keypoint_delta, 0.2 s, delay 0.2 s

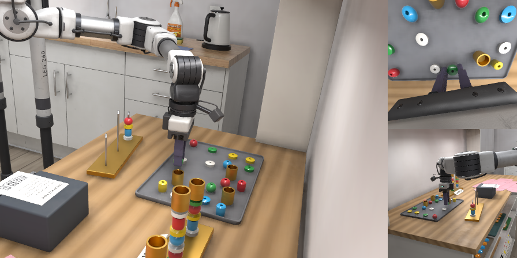R 0 396 785, 0 100 1, -14 1 -99, 25. Base. Camera 436, 3 37 93, 100 -9 0

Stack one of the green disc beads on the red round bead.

R455443543500500494502500503 B500500500
